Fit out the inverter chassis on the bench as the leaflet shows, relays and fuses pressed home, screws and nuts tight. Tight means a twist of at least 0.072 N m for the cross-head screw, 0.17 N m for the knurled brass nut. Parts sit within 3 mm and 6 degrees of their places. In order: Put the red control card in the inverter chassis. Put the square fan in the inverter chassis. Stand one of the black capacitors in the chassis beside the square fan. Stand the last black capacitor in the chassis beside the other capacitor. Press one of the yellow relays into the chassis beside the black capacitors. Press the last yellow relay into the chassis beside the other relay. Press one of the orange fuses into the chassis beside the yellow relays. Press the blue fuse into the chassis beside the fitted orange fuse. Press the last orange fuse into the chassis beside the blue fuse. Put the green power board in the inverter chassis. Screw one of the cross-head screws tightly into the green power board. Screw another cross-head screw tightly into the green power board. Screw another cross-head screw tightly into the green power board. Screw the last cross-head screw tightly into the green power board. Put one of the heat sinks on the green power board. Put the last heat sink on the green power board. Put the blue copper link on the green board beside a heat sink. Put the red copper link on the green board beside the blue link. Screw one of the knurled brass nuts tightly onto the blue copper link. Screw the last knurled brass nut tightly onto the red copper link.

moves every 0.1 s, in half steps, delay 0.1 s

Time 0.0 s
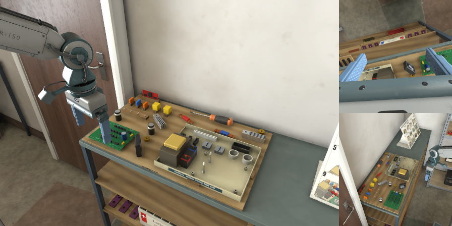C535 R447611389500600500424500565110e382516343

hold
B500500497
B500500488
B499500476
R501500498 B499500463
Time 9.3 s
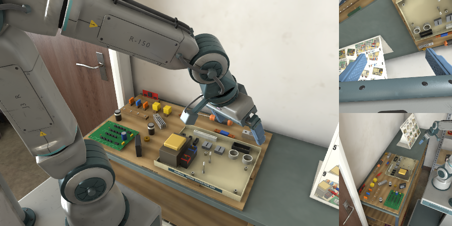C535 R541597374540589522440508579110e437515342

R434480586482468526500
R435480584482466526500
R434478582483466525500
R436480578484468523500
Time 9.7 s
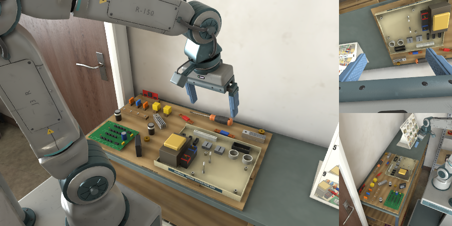C535 R526593392519597515421506562110e439515343

R444482569485472521500
R462488552488480516500
R476492532494488510500
R489496514500494504500
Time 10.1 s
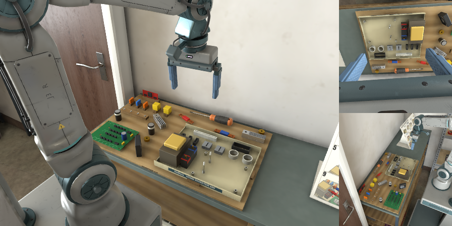C535 R516589405504600506412501547110e445514348

hold
R499500502
hold
R496500502
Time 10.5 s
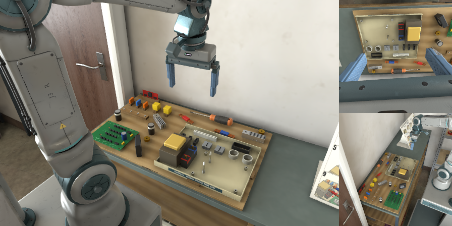C535 R515589406503600507411500545110e446514348

R483500508
R465500519
R445500532
R430502542
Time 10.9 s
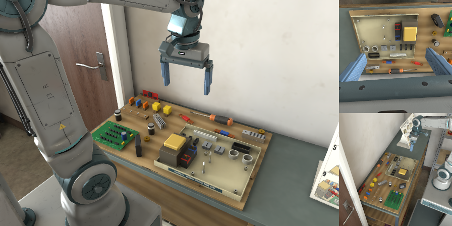C535 R508589410503600507411500545110e444514347

R420502547
R413502550
R412500549
R410500548
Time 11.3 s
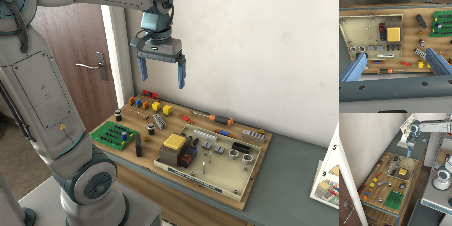C535 R493590419504600507411500545110e442514345

R410500551
R414500553
R417500552
R419500549
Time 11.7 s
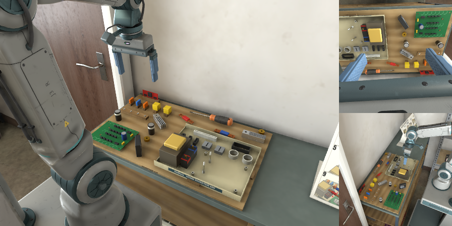C535 R474590430504600506411500545110e441514345

R426500544
R438502537
R456500527
R472498516
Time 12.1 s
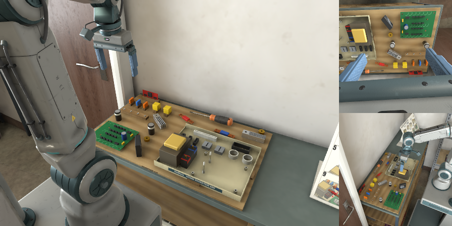C535 R459590439503600506411500545110e444514350

R486498508
hold
hold
hold
R506494520499500502494
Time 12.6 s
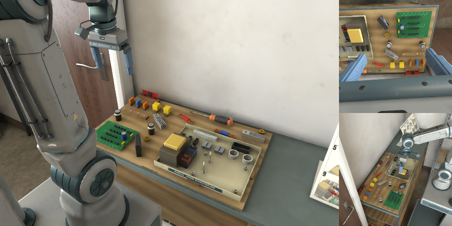C535 R456590441503600507411500545110e445514351

R514490546
R521490574
R520490590
R519494603500502500500
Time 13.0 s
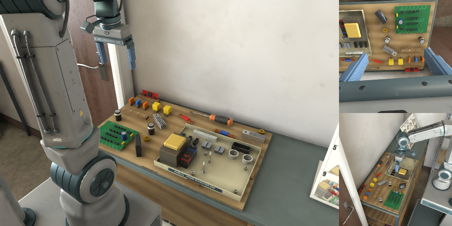C535 R459588449502600506411499545104e451514360

R521498609497502501500
R520500613499502502500
R520500613500502500500
R521500609500502500500
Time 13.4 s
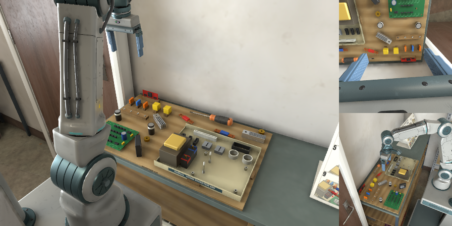C535 R463587473502600504411500546104e464519383

R523500608e533562607
R524504606500502500500
R522514602
R518542590500502500500
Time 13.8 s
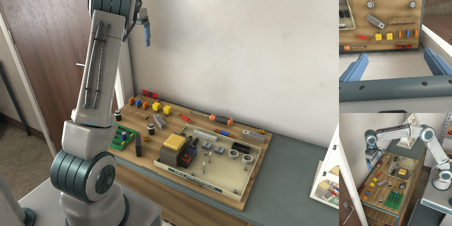C535 R468587496502600503412500548104e471533406

R518568574
R517588560
R515596549502502501500
R509602538499502502500
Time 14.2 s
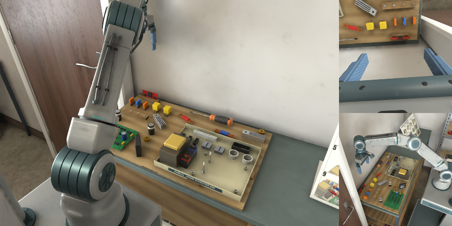C535 R472600513502600503413500549104e472549424

R508604533499502502500
R507606527499502502500
R504606524
R505606519500502500500
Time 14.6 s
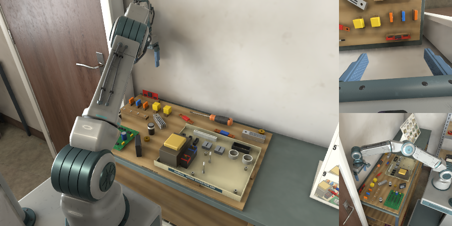C535 R474626521500600501414499550104e473563433

R506604518500502500500
R504598516500502500500e509554524
R502590515500502500500
R501566510
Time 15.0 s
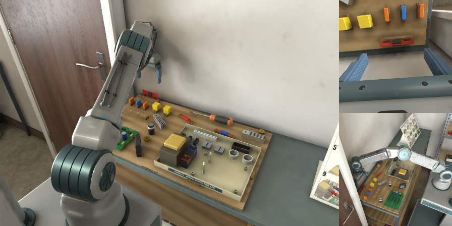C535 R475648525500600500414500552104e475575439

R499542506500500500500
R499518502
hold
hold
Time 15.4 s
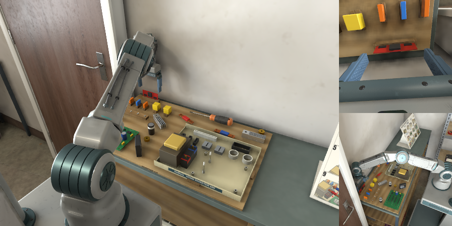C535 R475656526500600500414500552104e474579440

hold
R499512497
R500526496499498502500
R502534497
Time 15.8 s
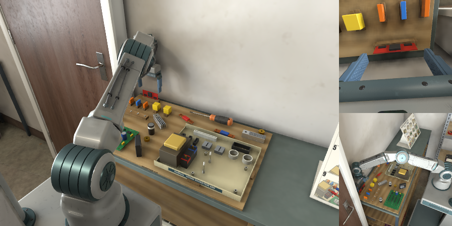C535 R475657526500600500414500552104e474578440

R501536498
R501530498
R501520498
R500508500
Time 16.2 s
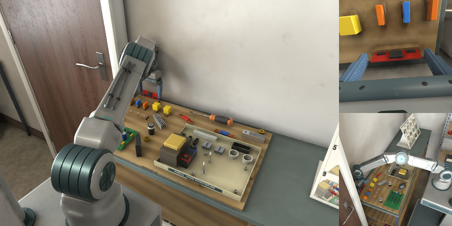C535 R475664525499600500414499551104e475581441

hold
hold
hold
R500500500500500500460
R500500500500500500460
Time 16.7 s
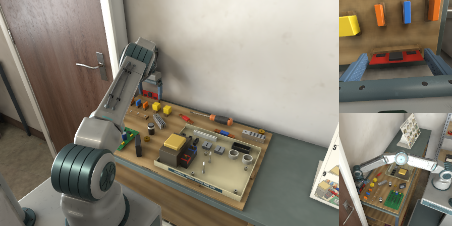C535 R475665525499600500414499551104e475582441

R501500498500500500460
R501500498500500500490
R500500500500500500490
R500500500500500500490
hold
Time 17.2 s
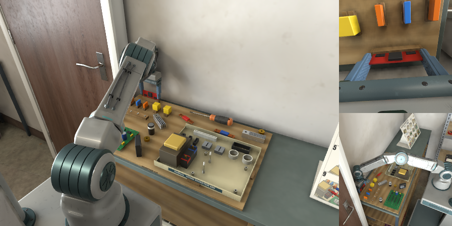C535 R475665525499600500414500551089e475582441

hold
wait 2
R500486500
R500474500
R500466500
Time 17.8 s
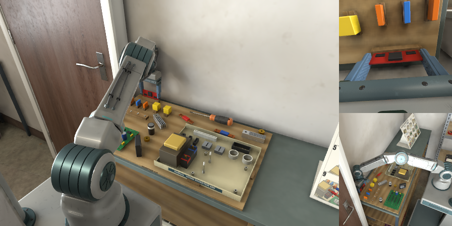C535 R475663525499600500414499551089e475581441

R501470498
R500482500
R500494500
R500500500
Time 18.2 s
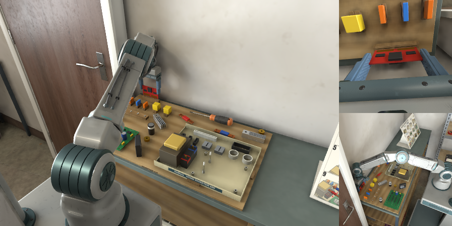C535 R475658525499600500414499551089e475579440

hold
R502498497
R511490486
R523480470
R542474451
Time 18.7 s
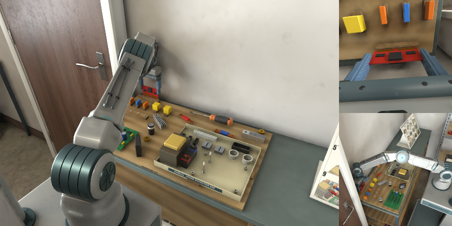C535 R476658524499600500414500551089e476577439

R554474434
R560480424500500500500e551430442
R562486421
R566494418
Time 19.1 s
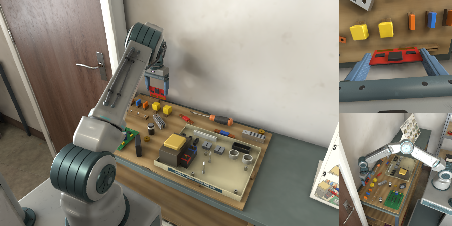C535 R486653511500600500414499551089e485562429

R568498419
R569500418
R570498416
R567498417
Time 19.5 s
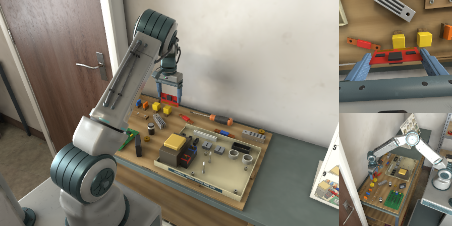C535 R501652493500600500414499551089e493551416

R566498418
R567498421e531474442
R568500419e531478442
R569502418500500500500e527480444
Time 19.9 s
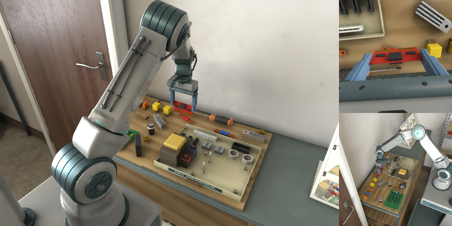C535 R515652476500600500414499551089e500544404

R567506417e525482447
R563512424e525490455
R556520436e524498465
R537526459e518506483
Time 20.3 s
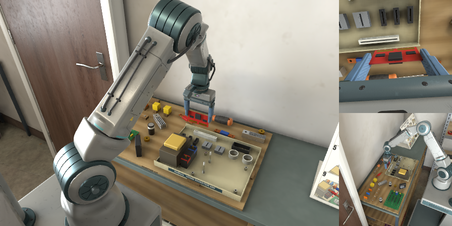C535 R529653458500600501414499551089e505541393

R517528480e514510497
R504518493
hold
R499500502
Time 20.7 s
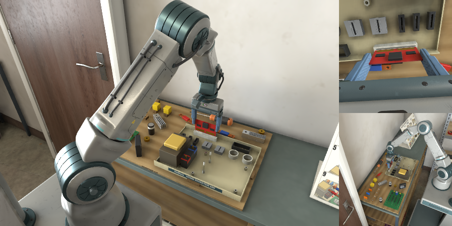C535 R534658452500600500414499551089e508542390

hold
hold
hold
R501502498501500498500
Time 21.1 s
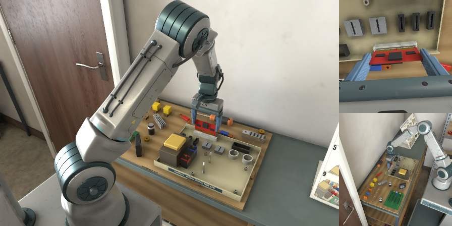C535 R534658452500600500414499551089e508543391

R501504498
R500504500
R500504500
R501504498
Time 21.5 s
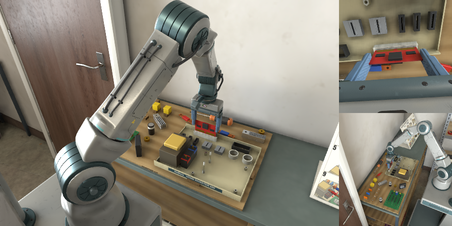C535 R534659452500600501414500551089e508543391

R501504498
R502506501
R502506501
R500504500
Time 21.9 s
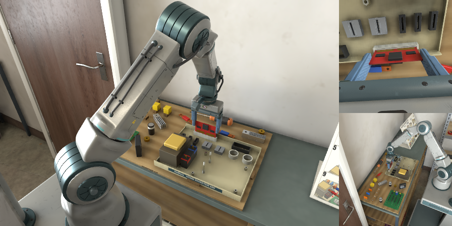C535 R534661452500600501414500551089e509543391

hold
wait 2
R500506500
R499512502
R499516502
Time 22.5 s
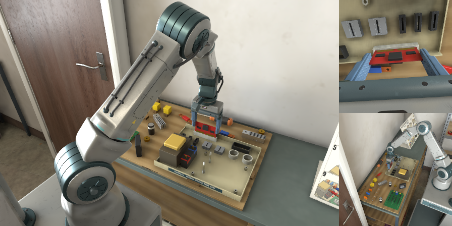C535 R534661452500600501414500551089e509544392

R502514501
hold
R500502500
R500500500
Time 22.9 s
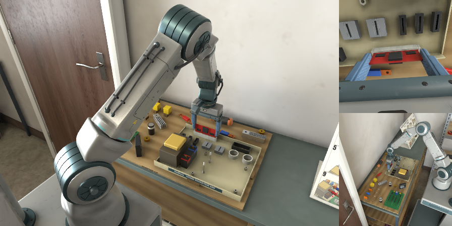C535 R535664452500600501414500551089e510545393

hold
R500500500500500500514
R500500500500500500511
hold
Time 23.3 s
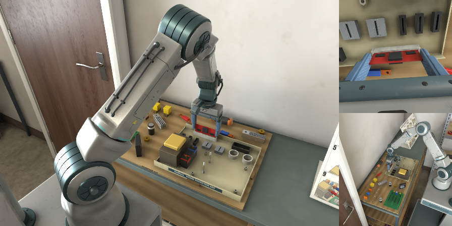C535 R534664452500600501414500551091e510545393

R500500500
hold
hold
R500482500
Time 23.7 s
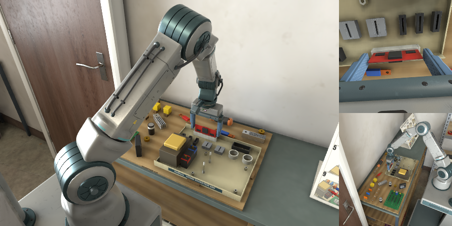C535 R534664452500600501414500551100e510545393

R497460498500502500500
R484440495500512500500
R467430489500522500474
R440442482500532500500
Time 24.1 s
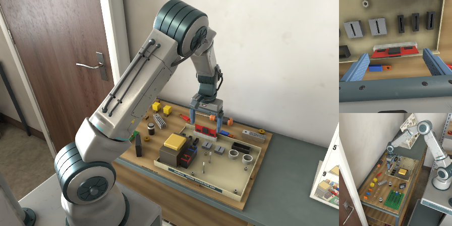C535 R533657452500600501416500554100e506541390

R417462478500540500500
R403480474499540502500
R400492472499538502500
R403498471500534500500
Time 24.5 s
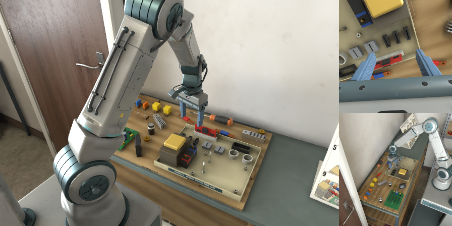C535 R517647448501600501433500575074e493530386

R403498471500532500500
R402502473499534502500
R402506473499534502500
R403512474501536503500e459486494
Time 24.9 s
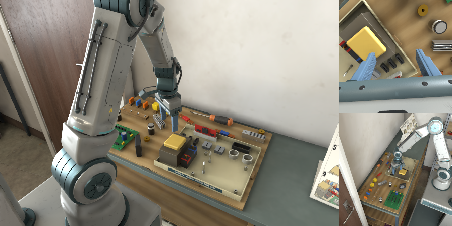C535 R496647442501600501455500589074e479523384

R407516476501536503500e464490497
R417520478499530502500e468494506
R430522481499524502500e474498512
R451522484500516500500e484502511
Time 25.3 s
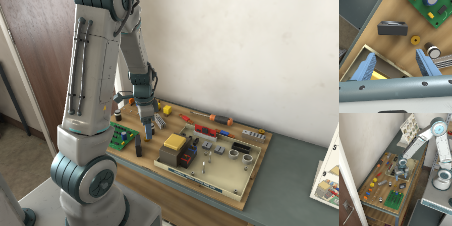C535 R476651437500600501479499598074e471521384

R473518491500510500500e491504511
R489508495
hold
hold
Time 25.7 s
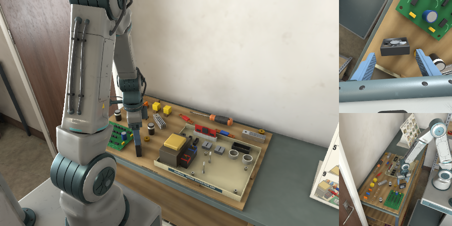C535 R469654435500600500487500599074e468521386

R500500500
R500504500
R500514500500502500500
R498526499500504500500
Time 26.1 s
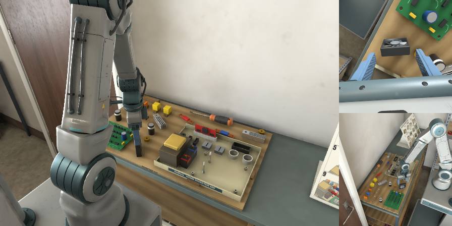C535 R469654435500600501487500599074e468522386

R498534499
R499536497
R501530498
R502520501
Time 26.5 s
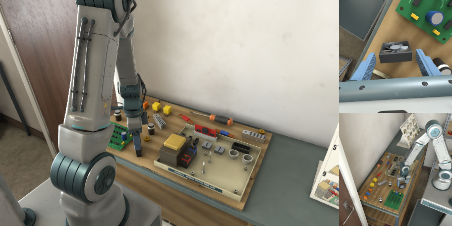C535 R468661434500600500489500599074e469524393

hold
R502502501
hold
hold
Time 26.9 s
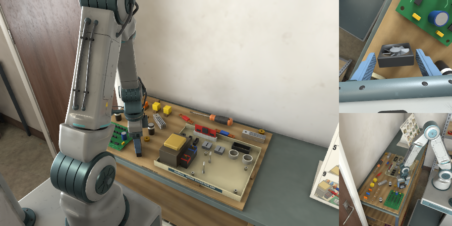C535 R469664434500600500489500599074e470526395

R500500500500500500460
R500500500500500500460
R500500500500500500460
R501500498500500500490
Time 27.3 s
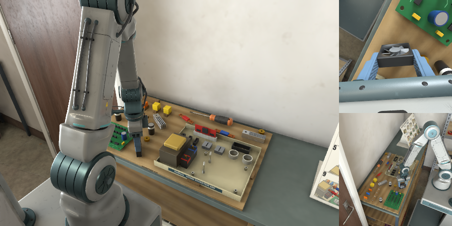C535 R469664434500600500489500599059e470526395

R501500498500500500490
R500500500500500500490
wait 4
R500490500
R498480499
R499476497
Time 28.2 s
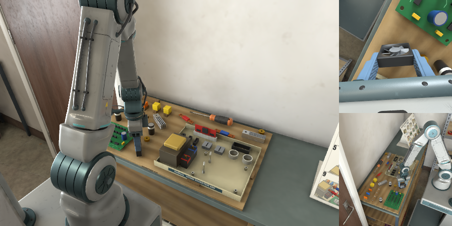C535 R468662434500600501489499599059e469525393

R499480497
R500488500
hold
hold
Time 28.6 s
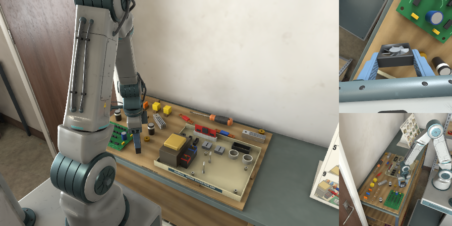C535 R468659434500600501489499599059e469523391

R511480502499496502500
R525458501499490502500
R545440499500482500500
R564432499500476500500
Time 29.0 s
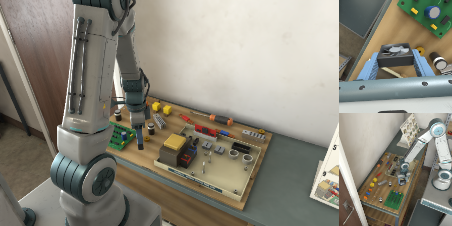C535 R472653434499600500484500599059e469522386

R583434502500474500500
R598446501500474500500
R607466502500474500500
R610482499500474500500
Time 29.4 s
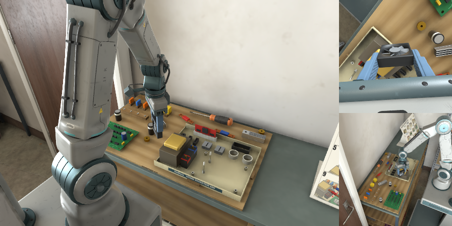C535 R491640434499600501465499594059e471519376

R611492498498476499500
R613496496499478497500e557516502
R611500498501476498500
R613500499501476498500
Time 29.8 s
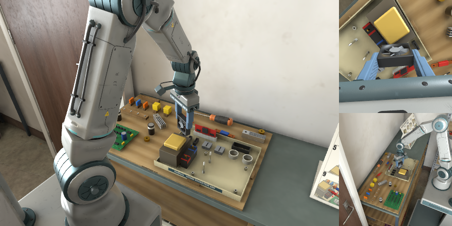C535 R515639434499600500449500586059e481521376

R611500502500478500500
R608500503500478500500
R609502501501476498500
R610506499501476498500
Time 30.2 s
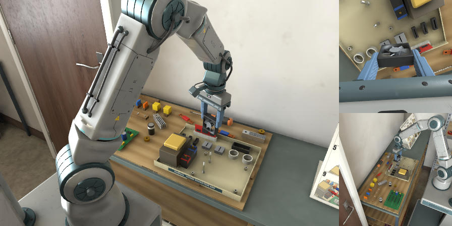C535 R539639434499600500434499576059e495527377

R606520499501474498500
R599536499500470500500
R580558499498470499500
R556574501501474498500
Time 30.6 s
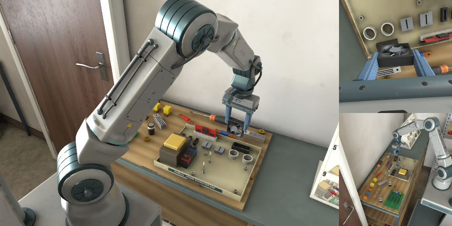C535 R563646433499600500419499558059e513541379

R529568502501482498500
R510550499501490498500
R500524500
R499508502
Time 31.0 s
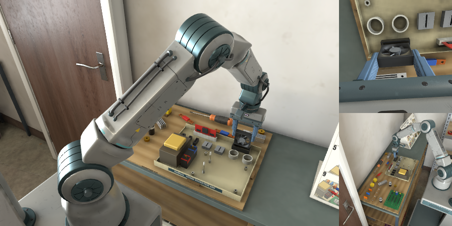C535 R567657433499600500414499550059e519547380

hold
hold
R500502500
R500504500498502499500
R500506500
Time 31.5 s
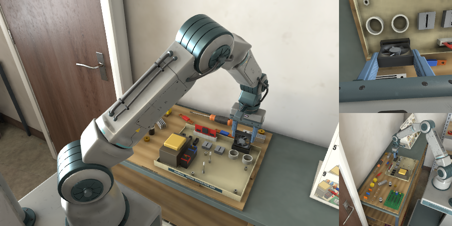C535 R567658433500600500414499550059e519547381

R500504500
R501504498
R500504500e506504494
R500504500
